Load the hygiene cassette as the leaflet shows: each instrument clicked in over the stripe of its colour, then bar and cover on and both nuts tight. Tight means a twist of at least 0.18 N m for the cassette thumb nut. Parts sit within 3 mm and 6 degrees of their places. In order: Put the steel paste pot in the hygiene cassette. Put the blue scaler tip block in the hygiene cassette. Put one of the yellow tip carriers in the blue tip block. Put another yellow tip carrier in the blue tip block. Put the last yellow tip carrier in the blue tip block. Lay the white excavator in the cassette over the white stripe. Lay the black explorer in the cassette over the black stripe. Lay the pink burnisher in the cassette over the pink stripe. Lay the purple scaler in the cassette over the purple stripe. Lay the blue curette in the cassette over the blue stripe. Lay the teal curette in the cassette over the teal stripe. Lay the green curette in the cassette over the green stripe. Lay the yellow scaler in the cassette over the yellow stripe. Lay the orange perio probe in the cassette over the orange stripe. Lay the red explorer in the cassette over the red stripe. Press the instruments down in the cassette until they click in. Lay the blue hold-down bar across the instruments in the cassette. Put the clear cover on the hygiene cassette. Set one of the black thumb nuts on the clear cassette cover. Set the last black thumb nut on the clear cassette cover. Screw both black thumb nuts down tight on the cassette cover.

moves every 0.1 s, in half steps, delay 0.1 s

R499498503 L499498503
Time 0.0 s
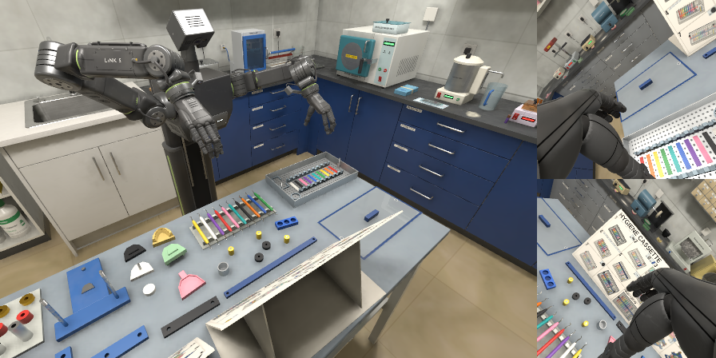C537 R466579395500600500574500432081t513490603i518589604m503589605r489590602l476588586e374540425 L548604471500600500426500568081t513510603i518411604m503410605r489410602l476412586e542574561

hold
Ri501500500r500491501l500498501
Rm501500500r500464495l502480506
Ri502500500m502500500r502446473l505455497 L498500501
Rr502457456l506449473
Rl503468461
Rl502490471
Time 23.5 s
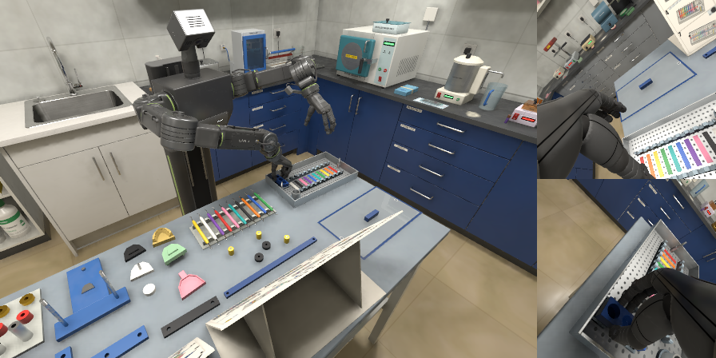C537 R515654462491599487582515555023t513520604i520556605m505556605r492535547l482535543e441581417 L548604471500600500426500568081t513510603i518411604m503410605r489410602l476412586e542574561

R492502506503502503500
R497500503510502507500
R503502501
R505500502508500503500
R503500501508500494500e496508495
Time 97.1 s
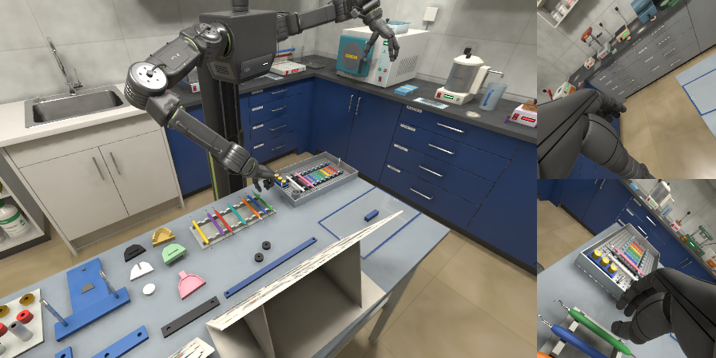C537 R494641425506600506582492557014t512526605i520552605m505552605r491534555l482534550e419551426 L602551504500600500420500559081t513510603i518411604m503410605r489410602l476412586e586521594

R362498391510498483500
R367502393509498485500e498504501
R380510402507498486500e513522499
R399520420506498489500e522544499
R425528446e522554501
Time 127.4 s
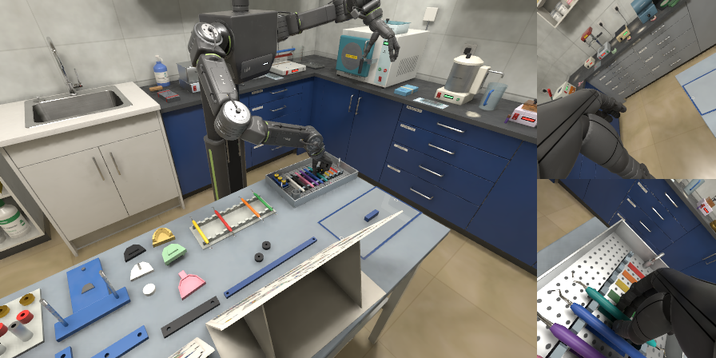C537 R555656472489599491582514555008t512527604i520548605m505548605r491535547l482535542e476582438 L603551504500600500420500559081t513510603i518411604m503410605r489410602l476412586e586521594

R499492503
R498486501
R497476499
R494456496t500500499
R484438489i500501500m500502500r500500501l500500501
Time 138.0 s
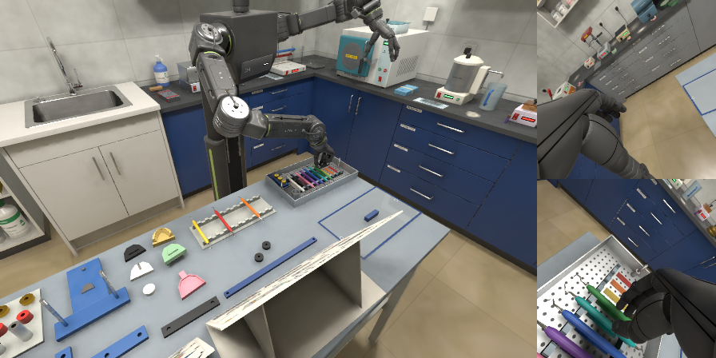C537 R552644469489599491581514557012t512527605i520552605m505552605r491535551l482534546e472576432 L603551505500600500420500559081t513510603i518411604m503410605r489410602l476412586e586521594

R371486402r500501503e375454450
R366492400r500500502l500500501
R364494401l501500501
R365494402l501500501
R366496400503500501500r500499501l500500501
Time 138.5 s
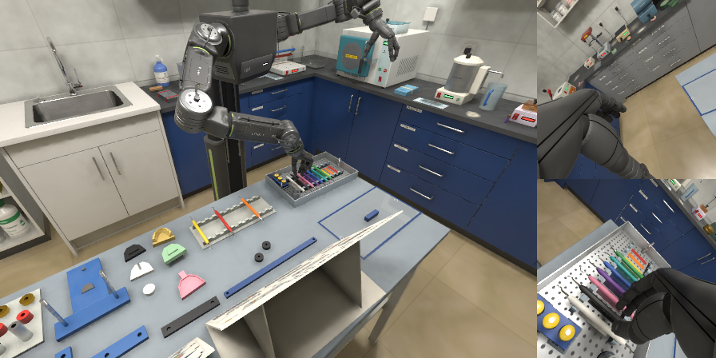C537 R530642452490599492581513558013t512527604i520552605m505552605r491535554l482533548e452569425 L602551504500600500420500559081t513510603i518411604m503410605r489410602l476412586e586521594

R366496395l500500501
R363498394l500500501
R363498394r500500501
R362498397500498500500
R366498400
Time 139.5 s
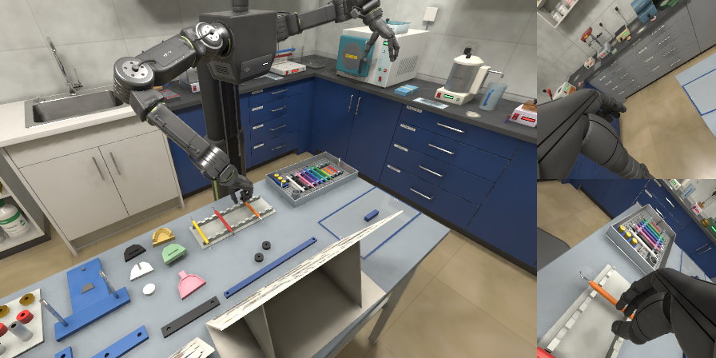C537 R478641412490599493580512558013t512526604i520552605m505552605r491534556l482533550e415550428 L602551504500600500420500559081t513510603i518411604m503410605r489410602l476412586e586521594

R368498405
R381510415499498498500
R400522428
R430530450
R458530470
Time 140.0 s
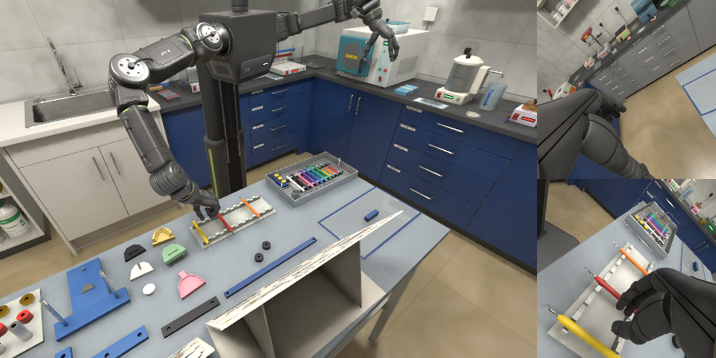C537 R455643395492600494580510559013t512526604i520552605m505552605r491534556l482533550e412549429 L602551504500600500420500559081t513510603i518411604m503410605r489410602l476412586e586521594

R481522487
hold
hold
hold
hold
hold
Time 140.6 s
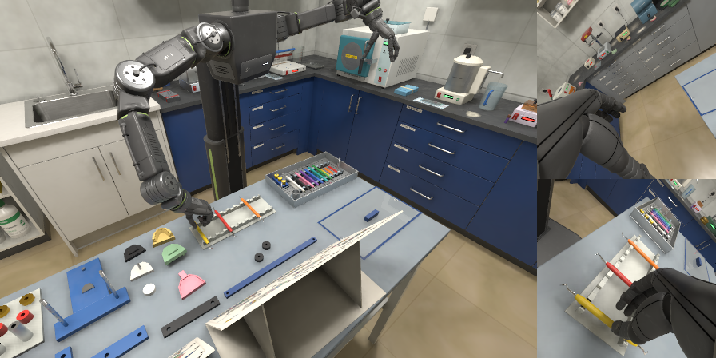C537 R451647392492599494580510559013t512526604i520552605m505552605r491534556l482533550e414552429 L602551504500600500420500559081t513510603i518411604m503410605r489410602l476412586e586521594

hold
R500498504
hold
R500498504
hold
R502498504
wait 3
R496504502
R494514501500502500500
R491528500e519518494
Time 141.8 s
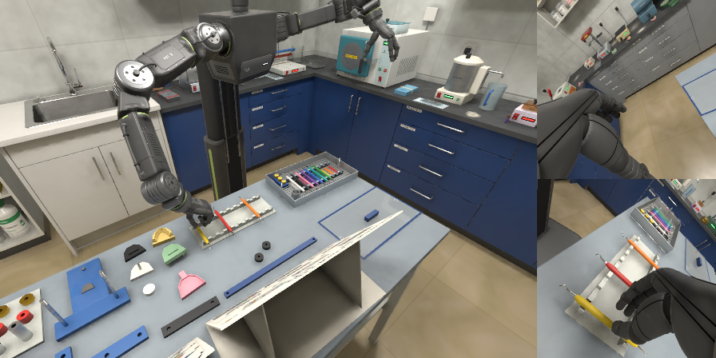C537 R451647392492599494580510559013t512526604i520552605m505552605r491534556l482533550e414552429 L602551504500600500420500559081t513510603i518411604m503410605r489410602l476412586e586521593

R494540501e524528494
R496538500
R498530501
hold
hold
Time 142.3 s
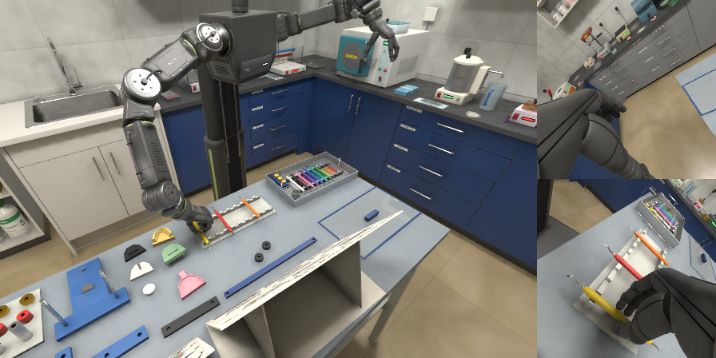C537 R450654392492599494581510558013t512526604i520552605m505552605r491534556l482533550e418557428 L602551504500600500420500559081t513510603i518411604m503410605r489410602l476412586e586521593

R499502503
hold
hold
hold
Rt500503500i500497500m500497500
Rt500505500i500495500m500495500
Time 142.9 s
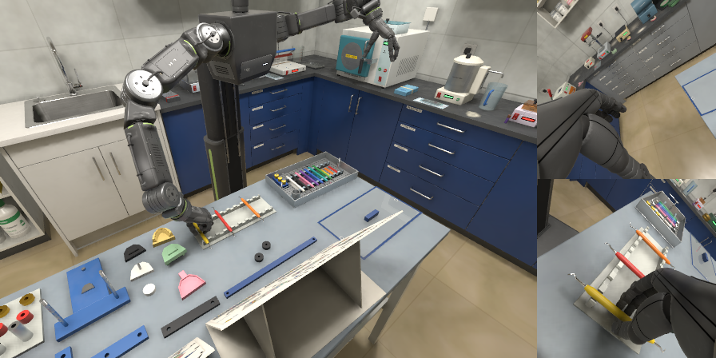C537 R450655392492599494581510558013t512527604i520552605m505552605r491534556l482533550e418558428 L602551504500600500420500559081t513510603i518411604m503410605r489410602l476412586e586521593

Rt500505500i500494500m500494500
Rt500505500i500499500m500494500
Rt501505498i499497498m500498498r500500499
Rt501510496i499495497m500496496r500500498l501500499
R499498503t502514494i498492497m500494496l501500498
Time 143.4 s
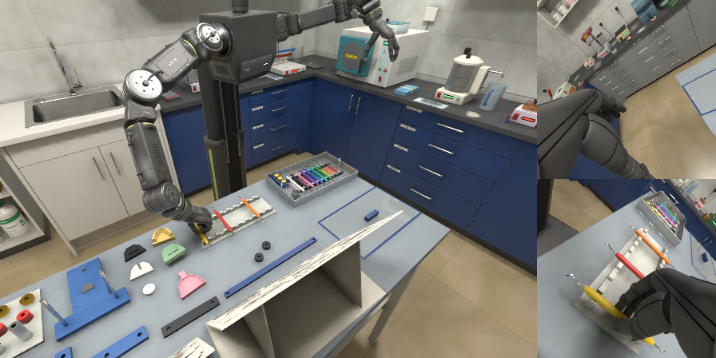C537 R450655392491599494581510558006t513530605i520548605m505549605r491534555l482533549e418558428 L602551504500600500420500559081t513510603i518411604m503410605r489410602l476412586e586521593

R499490503i499493498r500500498
R500480504r500500498l500500498
R502460504t501512496r500500498l500500498
R508442508r500500498
R527434521
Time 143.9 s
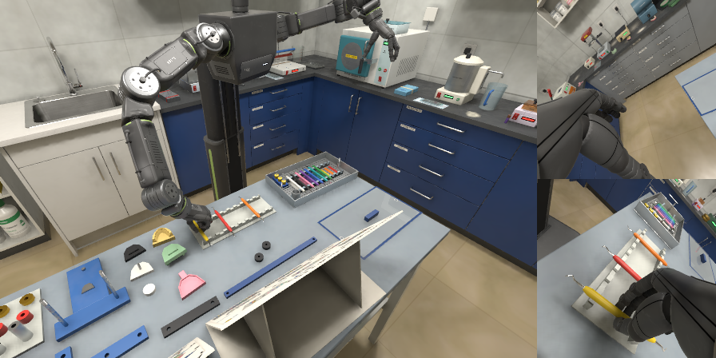C537 R450651392491599494581510558005t513531604i520548605m506549605r492534552l482533547e417556428 L602551504500600500420500559081t513510603i518411604m503410605r489410602l476412586e586521593

R550438539m499494497r500500498l500501498
R579454564
R604470581500502500500
R620480593500502500500r500501498l500501498
R629488598
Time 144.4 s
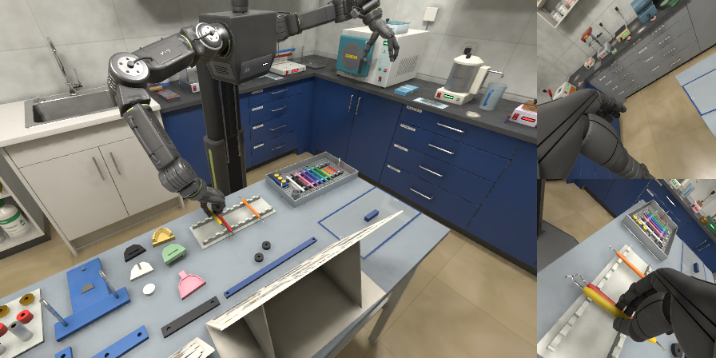C537 R463642401491599494581511558005t512530604i520548605m505548605r492534550l482534544e412548429 L602551504500600500420500559081t513510603i518411604m503410605r489410602l476412586e586521593

R631492602500502500500
R633498603
R634500605t502513496r500501499e553536481
R636498604
R636496604500502500500
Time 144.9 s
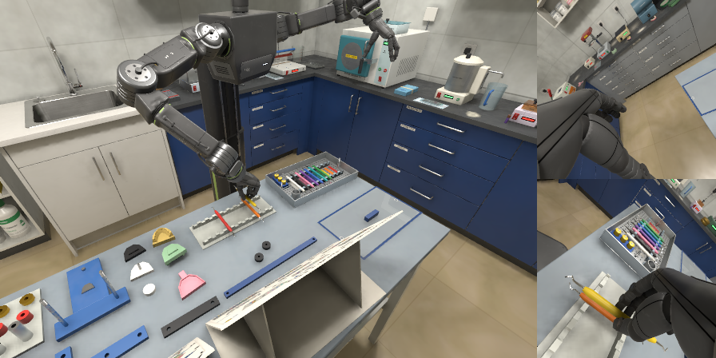C537 R491642422490599494581512557005t512530604i520548605m505548605r492535548l482535543e420553426 L602551504500600500420500559081t513510603i518411604m503410605r489410602l476412586e586521593

R634494605
R632494605
R632494605497502499500
R633494607
R635494606
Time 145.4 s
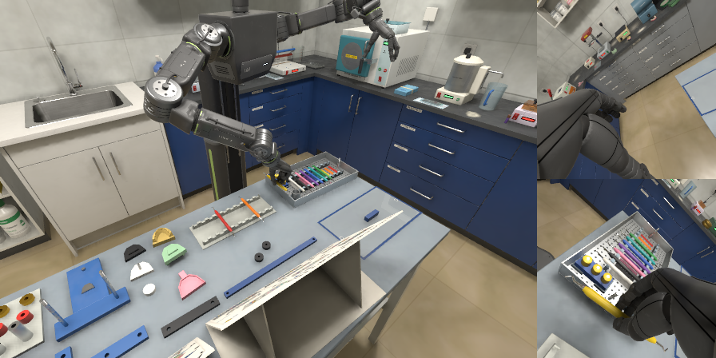C537 R514641440489599493581513557005t513531604i520548605m505548605r492536548l482535543e433561424 L602551504500600500420500559081t513510603i518411604m503410605r489410602l476412586e586521593

R636496608e632548511
R637498606500502500500
R636498604
R635500602
R632500599497502499500
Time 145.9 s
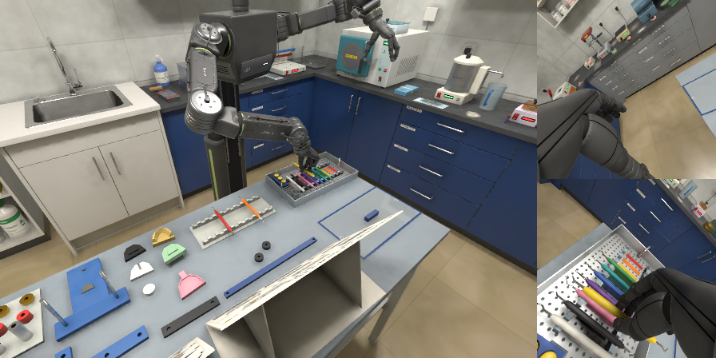C537 R541641460488599493582514556005t513531604i520548605m505548605r492536548l482535543e458571426 L603551504500600500420500559081t513510603i518411604m503410605r489410602l476412586e586521594

R625504595
R605518583
R582534566
R550542543
R523540523
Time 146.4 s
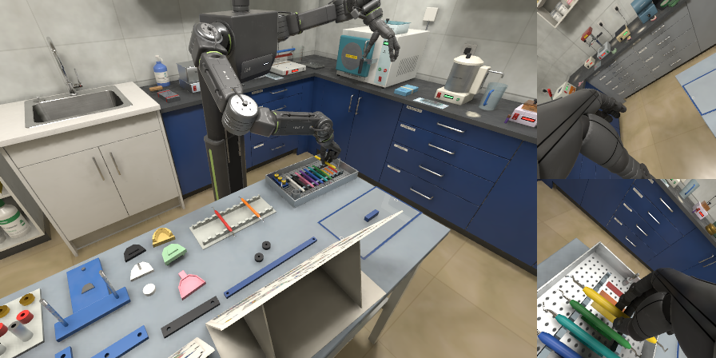C537 R563645476488599492582514555005t513531604i520548605m505548605r492536548l482535543e482577437 L603551505500600500420500559081t513510603i518411604m503410605r489410602l476412586e586521594

R506528508
hold
Rt502513495m499495498r500501499
hold
hold
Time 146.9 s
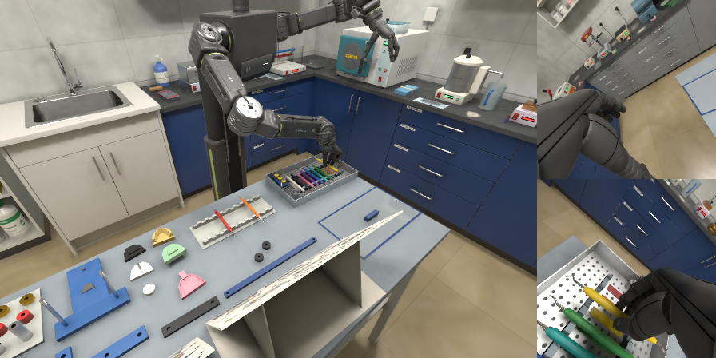C537 R565649478488599492582514555005t513531604i520548605m505548605r492536547l482535543e485580442 L603551504500600500420500559081t513510603i518411604m503410605r489410602l476412586e586521594

hold
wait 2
R495500498
Re503494497
hold
hold
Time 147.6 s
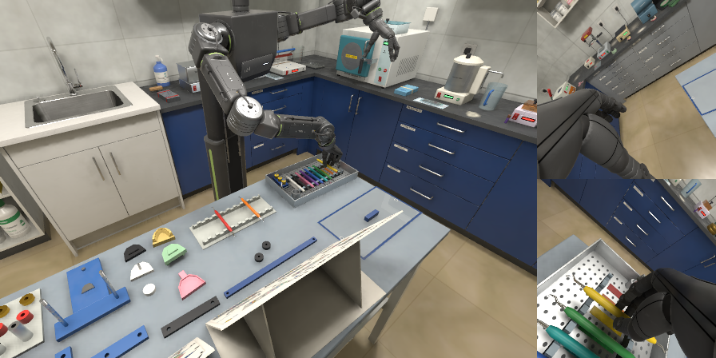C537 R565649478489599492582514555005t513531604i520548605m505548605r492537547l482535543e485580441 L603551505500600500420500559081t513510603i518411604m503410605r489410602l476412586e586521594

hold
hold
R496504500501502502500
R496510500503504501500
R496520500
R496524500503504501500
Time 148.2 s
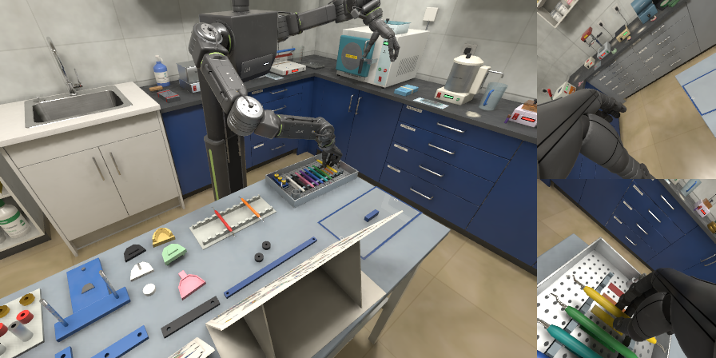C537 R564650477488599493583514554005t513531604i520548605m505548605r492537547l482535543e485580441 L603551505500600500420500559081t513510603i518411604m503410605r489410602l476412586e586521594

R497526499
R497524499
R497520499
R498514501
R498508501
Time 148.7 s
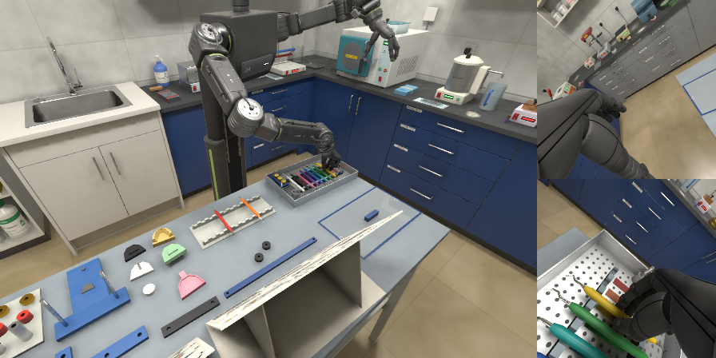C537 R564655477487599494584514553005t513531604i520548605m505549605r492537547l482535543e486582443 L603551505500600500420500559081t513510603i518411604m503410605r489410602l476412586e586521594

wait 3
Rt501510497i498495498m500497499
R498500501t500503499i499498500m500499500
R498498501t500499500i500501500m500501500
Rt500499500i501501500m500501500
R500496500t500499500i501502500m500502500
R500494500t500498500i500503500m500502500
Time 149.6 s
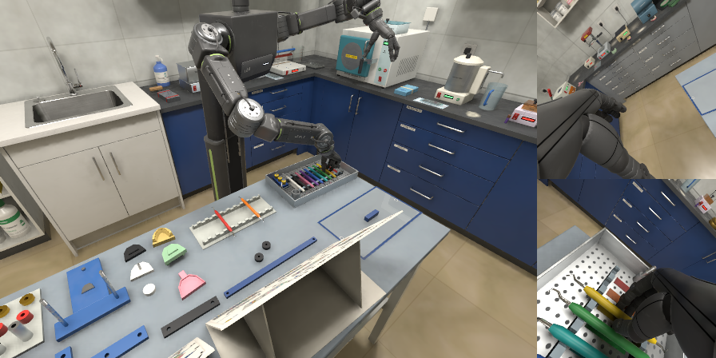C537 R564656477487599494584514553008t512529604i520549605m505550605r492537547l482535543e486583443 L603551504500600500420500559081t513510603i518411604m503410605r489410602l476412586e586521594

R500486500i500502500
R500476500
R497458497
R488440492i500501500r500500501l500500501
R465432476500498500500m500501500r500498505l500498504
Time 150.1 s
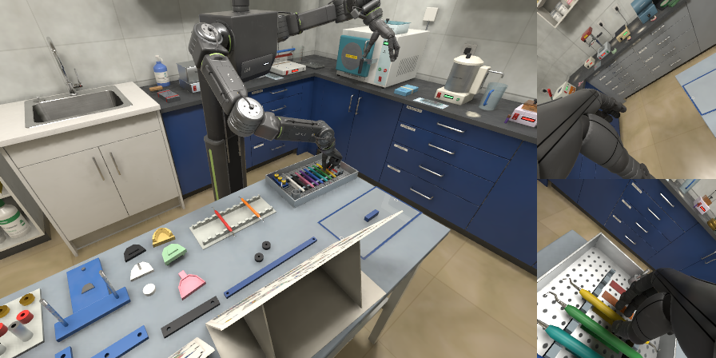C537 R565652477487599494584514553012t512527604i521551605m505551605r492537547l482535543e486581442 L603551505500600500420500559081t513510603i518411604m503410605r489410602l476412586e586521594

R437436456r500499504l500499503
R405452435502498499500r500498505l501499505
R382472417502498499500t500499500r500499504l501499503e385462433
R370486405502496499500i499500500l501499503
R366494400
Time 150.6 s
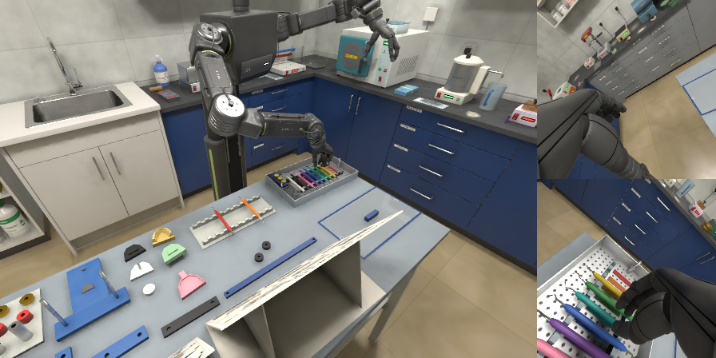C537 R551642467489599494583513554013t512527604i520552605m505552605r492534554l482533548e473576432 L603551505500600500420500559081t513510603i518411604m503410605r489410602l476412586e586521594

R364496401502496499500r500500501l500500501
R363498399r500500501
R363500399500496500500
R362500397500496500500
R362502397
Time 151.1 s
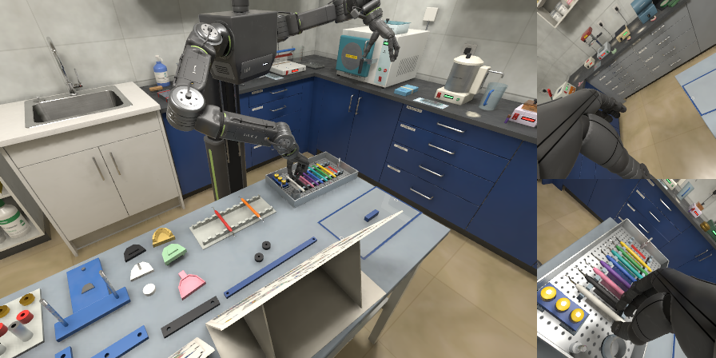C537 R525641447490599494582512556014t512526604i520552605m505552605r492534555l482533550e447567424 L602551504500600500420500559081t513510603i518411604m503410605r489410602l476412586e586521594

R363500399502496499500
R367498402
R370500405
R384510416500498500500
R406518430
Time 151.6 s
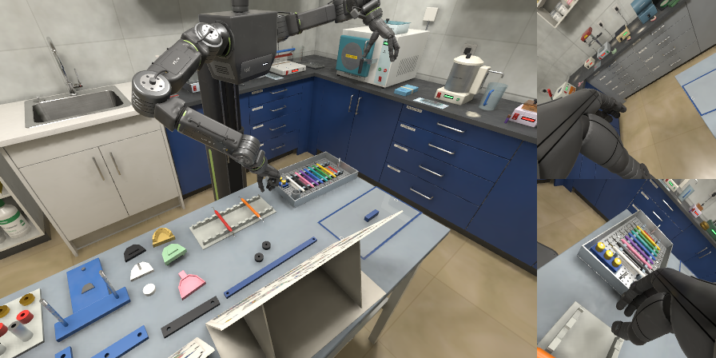C537 R500642428491599495581511558014t512526604i520552605m505552605r492534555l482533550e426558425 L602551504500600500420500559081t513510603i518411604m503410605r489410602l476412586e586521594

R433526453
R461528471
R482522488
hold
R496504502
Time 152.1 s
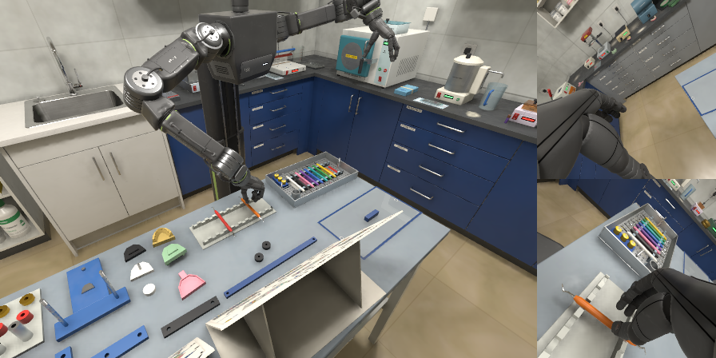C537 R489646419491599495580510559014t512526604i520552605m505552605r492534555l482533550e420556427 L602551504500600500420500559081t513510603i518411604m503410605r489410602l476412586e586521594

hold
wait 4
R502498504
hold
R502498504
hold
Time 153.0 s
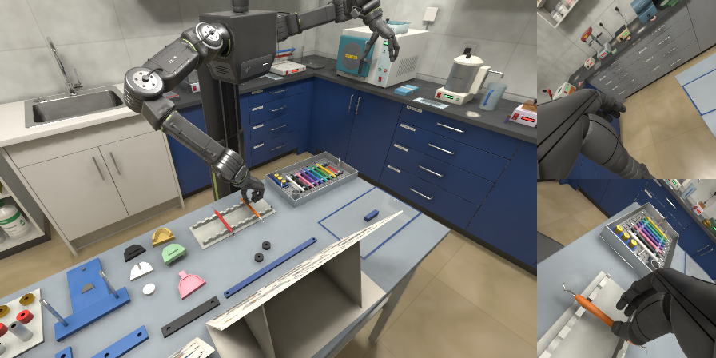C537 R489647420491599494580511559014t512526604i520552605m505552605r492534555l482533550e420556427 L602551504500600500420500559081t513510603i518411604m503410605r489410602l476412586e586521594

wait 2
R497506503499498498500
R495514502
R495530502e511512500
R494540501e518514496
R496538502499500498500e517520499
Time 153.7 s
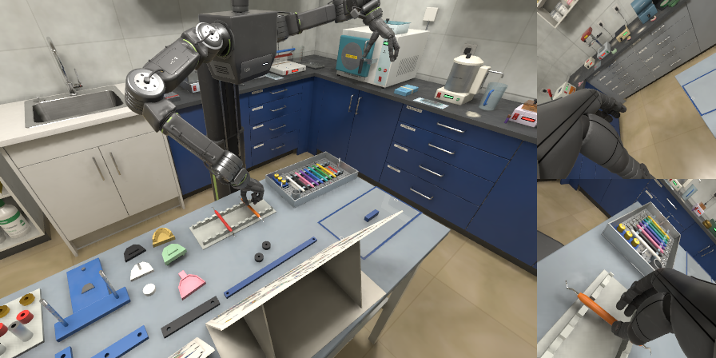C537 R488650420491599494580510559014t512526604i520552605m505552605r492534555l482533550e421557427 L602551504500600500420500559081t513510603i518411604m503410605r489410602l476412586e586521594

R498530501e513520501
R499518503e509512500
hold
R499502503
hold
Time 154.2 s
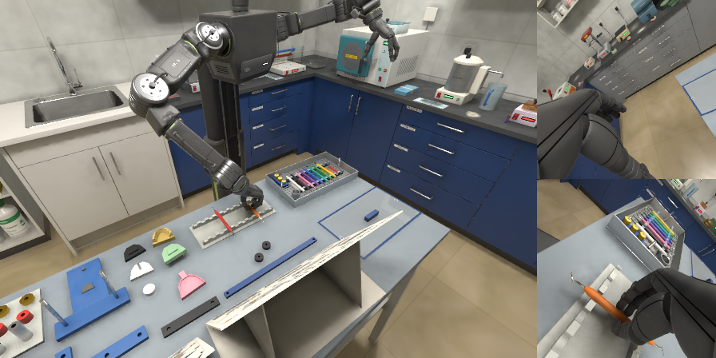C537 R488655420492600494580510559014t512526604i520552605m505552605r492534555l482533550e423560427 L602551504500600500420500559081t513510603i518411604m503410605r489410602l476412586e586521594

hold
Rt500502500i500497500m501498500
Rt500505500i500495500m501495500
Ri500494500
Rt500504500i500494500m500495500
Rt501503499i500498499m499499499
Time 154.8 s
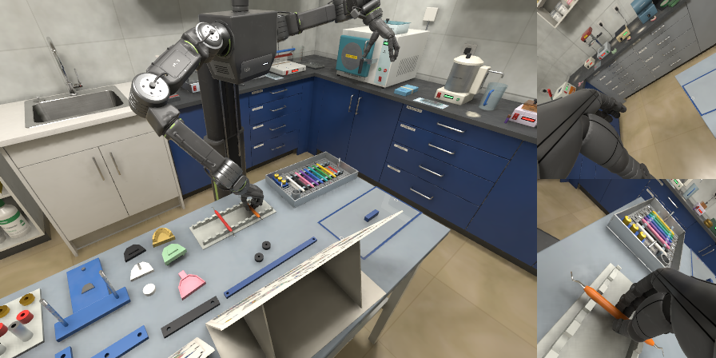C537 R488655420492600494580510559008t512529605i520549606m506549606r492534555l482533550e423560427 L602551504500600500420500559081t513510603i518411604m503410605r489410602l476412586e586521594

Rt501508497i499496498m499497498r500500499l500500499
Rt502513495i499494497m499495497r500500497l500500498
Rt501514495i499493497m500494497l501500498
Rl501500498
R499490503r500500498l501500498
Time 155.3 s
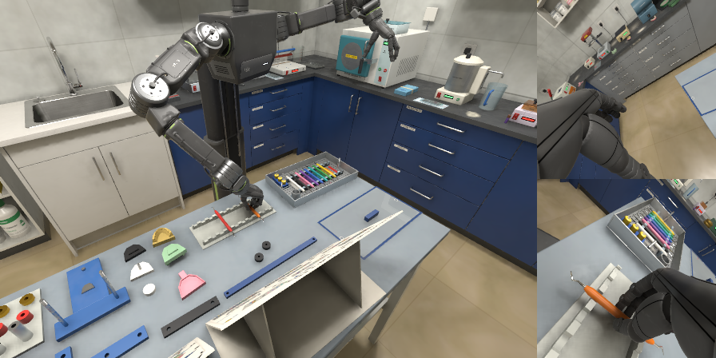C537 R488655420492600494580510559006t512530604i520548605m505548605r492534553l482533548e423560427 L602551504500600500420500559081t513510603i518411604m503410605r489410602l476412586e586521594

R502480504r500500498
R502460504r500500498l500500498
R508444508
R524436520i498493498r500500498l500500498
R547440536
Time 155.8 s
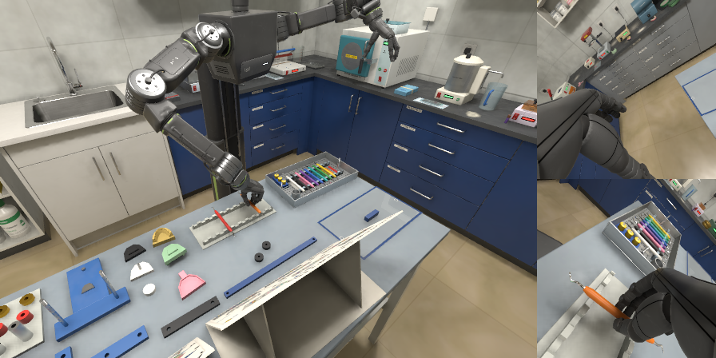C537 R489649420492599494580510559005t512530604i520548605m506548605r492534550l482533545e421557427 L602551504500600500420500559081t513510603i518411604m503410605r489410602l476412586e586521594

R574456559498502501500
R600470578r499501499l500501499
R618482592499502503500
R627488599
R631492602500502500500r500501499l500501499e604546489
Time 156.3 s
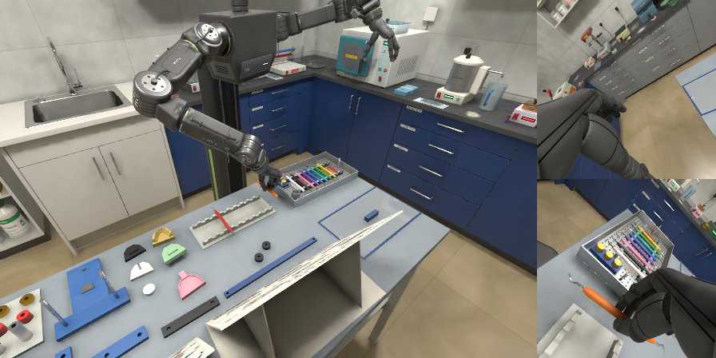C537 R505642432491599493580511558005t512530604i520547606m506548605r491535548l482534544e426558425 L602551504500600500420500559081t513510603i518411604m503410605r489410602l476412586e586521593

R632494605
R630494606497504499500
R628494605
R629496603498504501500
R629498603
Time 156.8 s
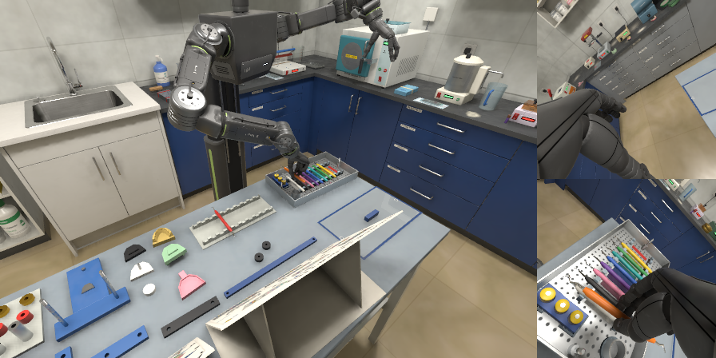C537 R533641454490599493581513557005t512530604i520547606m506548605r492535547l482535543e453569425 L602551504500600500420500559081t513510603i518411604m503410605r489410602l476412586e586521594

R631500604
R631500604e642532553
R628502601497502499500
R621506595
R601518580497502499500
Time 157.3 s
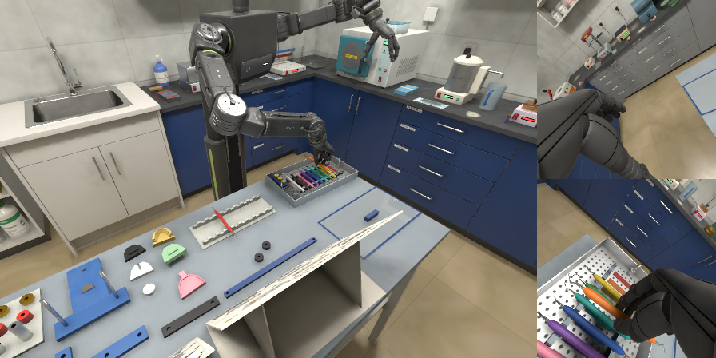C537 R559642473489599492582514556005t512530604i520547606m506548605r492535547l482535543e479576435 L603551504500600500420500559081t513510603i518411604m503410605r489410602l476412586e586521594

R578532562500502500500
R548540538
R522540519t503513496r500501499
R507528506
hold
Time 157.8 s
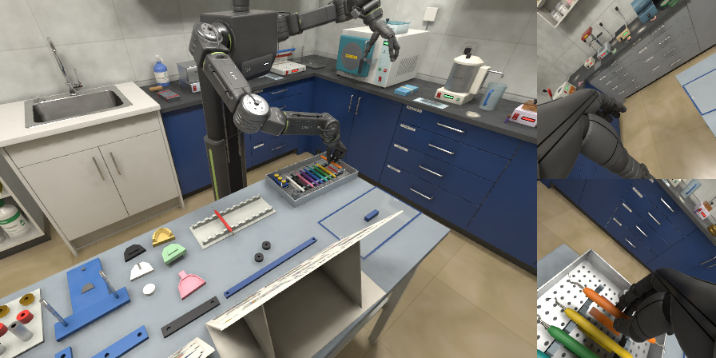C537 R569648481488599492582514555005t512530604i520547606m506548605r492536547l482535543e490579444 L603551505500600500420500559081t513510603i518411604m503410605r489410602l476412586e586521594

hold
hold
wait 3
R496498500
R495498498
hold
